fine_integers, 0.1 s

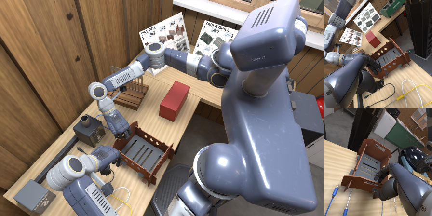R 433 5 1008, -1 -2 -100, -86 51 0, 22, tips 15 29 124, 23 65 125, 6 66 125, -10 40 66, -22 39 60. L 395 194 1092, -1 0 -100, 29 96 0, 22, tips 15 -28 124, 24 -66 125, 6 -65 125, -10 -40 66, -22 -39 59. Base. Camera 210 400 1793, 9 -60 -80, -97 -25 8
43285,460,100828,15400,-27169,201,2183,1494,2853,12418,2342,6507,12528,618,6566,12514,-991,4008,6595,-2153,3913,5983,39488,19357,109190,-4542,-31028,66,2208,1462,-2808,12413,2394,-6561,12503,593,-6472,12478,-990,-4044,6606,-2169,-3914,5927,0,0,0

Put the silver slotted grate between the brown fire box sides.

42787,-125,103269,14796,-27483,201,2199,1489,2851,12418,2338,6500,12529,617,6606,12515,-990,4007,6604,-2143,3914,5994,42427,16038,109515,-3464,-31238,31,2169,1465,-2784,12404,2392,-6567,12502,591,-6478,12475,-994,-4061,6544,-2139,-3922,5885,-15,-6,0
